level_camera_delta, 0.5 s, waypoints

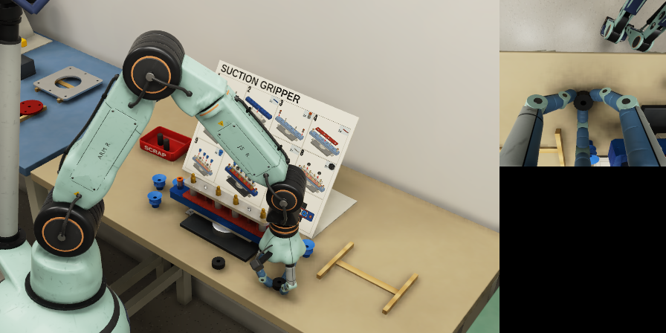R 85 1099 1128, -1 100 0, -38 -1 92, 24, tips 0 -19 146, 18 11 146, -17 10 146. Base. Camera 1966, 1 58 82, 100 -2 0

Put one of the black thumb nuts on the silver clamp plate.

R489415523500481500485t500509496i489492494m510496495 B500500500
